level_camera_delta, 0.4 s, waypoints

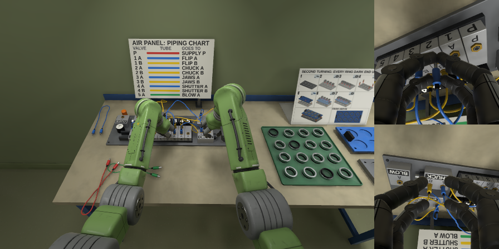R 109 569 514, -6 94 33, -98 0 -18, 21, tips 18 -19 147, 18 18 147, -18 18 147, -18 -19 147. L -104 656 590, 14 90 42, -90 -7 44, 0, tips 18 6 146, 18 -6 146, -18 -12 146, -18 13 146. Base. Head 0 46. Camera 739, 0 72 70, 100 0 0

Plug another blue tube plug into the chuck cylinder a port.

R500500500500500500501t500500500i500500500m500500500r500500500 L499509500500500500501t500497498i500505498m500507498r500493497 B500500500
